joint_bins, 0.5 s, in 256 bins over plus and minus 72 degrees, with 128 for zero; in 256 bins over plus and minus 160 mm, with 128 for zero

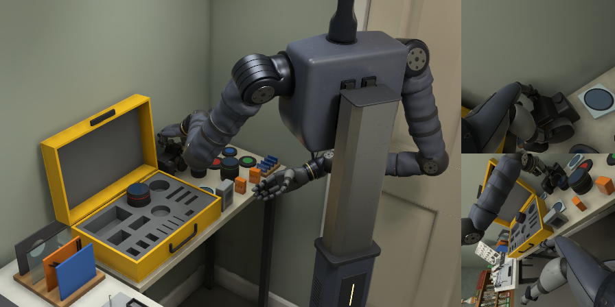R joints -19 20 -44 105 72 -38 26, 174 112 161, -51 86 -9, 78 42 -46, 96, tips 15 -12 123, 21 106 124, 4 106 125, -13 107 122, -28 104 102. L joints 23 20 -32 72 -15 -60 70, 617 288 90, 15 9 -98, -82 -54 -18, 70, tips 15 -4 124, 24 -90 126, 6 -89 126, -10 -40 66, -21 -39 60. Torso joints 880. Base. Camera -1264 837 1290, 79 -32 -53, -36 -93 3

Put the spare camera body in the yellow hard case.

128 128 128 128 128 128 128 255 128 128 128 128 128 128 128 128 128 128 128 128 128 128 128 128 128 128 128 128 128 128 104 128 118 128 128 137 128 128 139 128 128 128 128 128 128 128 128 128 128 128
